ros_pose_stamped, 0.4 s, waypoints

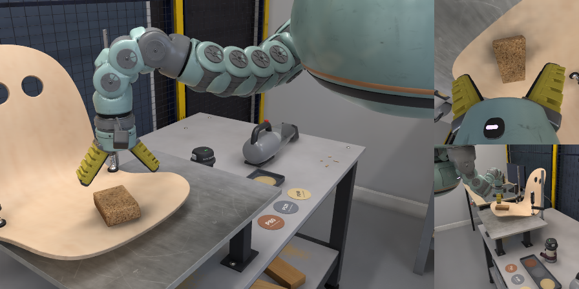R 204 418 296, -1 0 -100, -30 95 1, 87. Camera -492 372 631, 91 -18 -37, -19 -98 1
pose: {position: {x: 0.2041, y: 0.4178, z: 0.2958}, orientation: {x: 0.151, y: -0.989, z: -0.003, w: 0.005}}
gripper: {position: 0.0872}

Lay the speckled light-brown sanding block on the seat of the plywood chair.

pose: {position: {x: 0.2040, y: 0.4175, z: 0.3257}, orientation: {x: 0.151, y: -0.989, z: -0.003, w: 0.005}}
gripper: {position: 0.0866}
